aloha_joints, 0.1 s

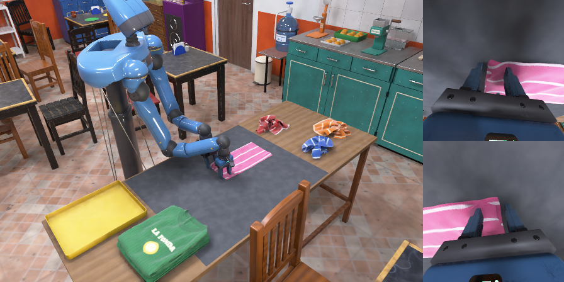R joints 12 15 96 1 -110 -140, 514 -302 813, 3 2 -100, -78 -62 -3, 49. L joints -51 26 79 -2 -91 -1, 440 -214 816, 18 -17 -97, 78 62 4, 49. Torso joints 630. Base. Camera 519 -1696 1981, -4 83 -56, 100 3 -3
[-0.883, 0.452, 1.383, -0.030, -1.593, -0.023, 0.52, 0.207, 0.261, 1.684, 0.023, -1.921, -2.442, 0.52, 0.630, 0.000, 0.000, 0.000]

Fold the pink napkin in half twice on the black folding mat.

[-0.880, 0.456, 1.370, -0.023, -1.588, -0.024, 0.52, 0.207, 0.257, 1.673, 0.024, -1.905, -2.443, 0.67, 0.630, 0.000, 0.000, 0.000]
